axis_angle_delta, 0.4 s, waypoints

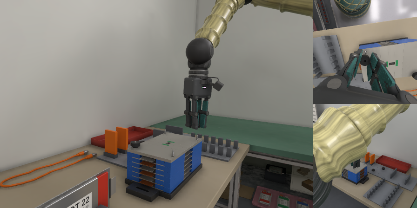R 653 -91 985, 0 0 -100, 65 76 -1, 24. Base. Camera 596 612 1130, 27 -96 -13, -96 -27 3

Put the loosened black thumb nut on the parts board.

position: 7.3 -5.3 0.3; rotation: -0.01 0.00 -1.00 28.1; gripper: 1.9
base: 0.0 0.0 0.0
